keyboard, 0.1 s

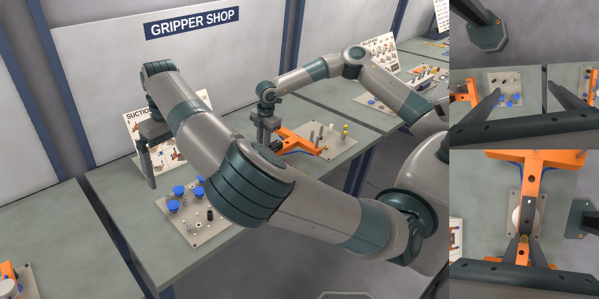R 150 751 1027, 0 100 0, 61 0 -79, 25. L -140 512 603, 0 100 0, -73 0 -69, 128. Base. Camera 887, -1 59 81, 100 2 0

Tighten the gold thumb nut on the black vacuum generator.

R> r3 x25
